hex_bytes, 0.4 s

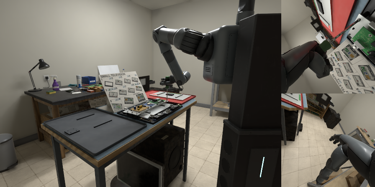R 982 186 1140, 0 100 0, -20 0 98, 96, tips 17 -26 116, 31 121 114, 6 122 115, -20 122 111. L 146 194 1231, -98 16 9, -12 -17 -98, 0, tips 23 -35 94, 25 -44 67, 6 -41 66, -13 -37 60. Base. Camera 370, 0 22 98, 100 1 0

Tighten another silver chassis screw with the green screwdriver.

8008008008008008000008008008008008008008008008008008008007DA7097CEB7F756882FFF8008008008008008008007F47E88017FE7EC800800800
